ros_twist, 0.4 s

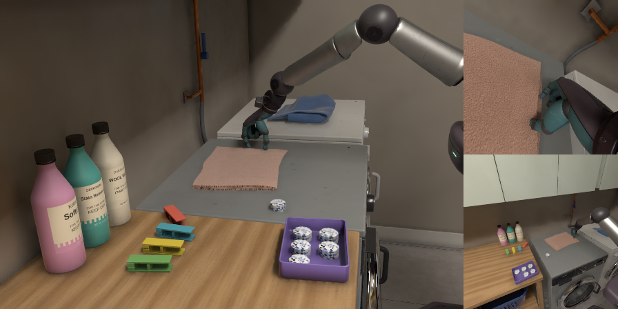R 729 -116 -10, -9 3 -100, 94 -33 -9, 33, tips 15 13 124, 15 79 125, 6 44 74, -10 40 66, -21 39 59. Camera 379 1281 474, 28 -90 -33, -96 -28 -5

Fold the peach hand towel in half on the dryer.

twist: {linear: {x: -0.009, y: 0.001, z: -0.001}, angular: {x: 0.01, y: -0.02, z: 0.09}}
gripper: {position: 0.040}
thumb: {thumb_x: 0.000, thumb_y: -0.004, thumb_z: 0.000}
index: {index_x: 0.000, index_y: 0.007, index_z: 0.001}
middle: {middle_x: 0.000, middle_y: 0.000, middle_z: 0.000}
ring: {ring_x: 0.000, ring_y: 0.000, ring_z: 0.000}
little: {little_x: 0.000, little_y: 0.000, little_z: 0.000}
